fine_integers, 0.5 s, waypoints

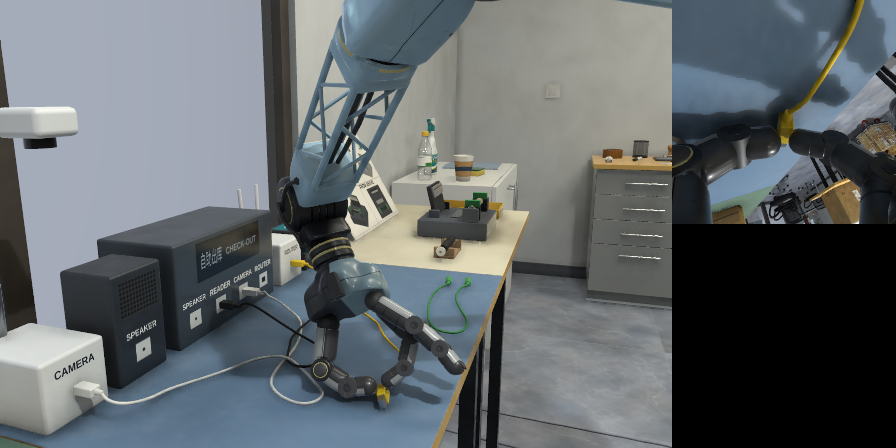R 623 -8 17, -37 46 -80, -92 -5 40, 6, tips 0 -15 157, 30 100 174, 0 14 160, -30 100 174. Camera 603 678 382, 11 -97 -21, -99 -11 -1
62322,-777,1679,-20203,21279,9639,560,0,-1476,15697,3034,9990,17350,0,1415,15971,-3034,9968,17398

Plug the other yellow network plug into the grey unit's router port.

63363,-722,1759,-20069,20634,8110,946,0,-1738,15719,3034,10004,17309,0,1562,15984,-3034,9979,17390
